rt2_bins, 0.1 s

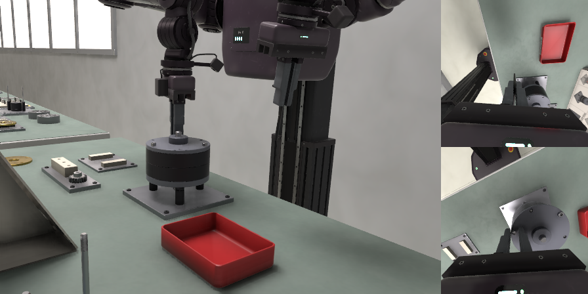R 375 27 135, -1 0 -100, 32 95 0, 17. L 333 285 231, -4 -17 -98, 98 -21 -1, 5. Base. Camera 855 725 293, -64 -74 -22, -76 65 4

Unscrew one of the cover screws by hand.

0 128 128 128 128 128 128 227 128 128 128 128 128 128 255 128 128 128
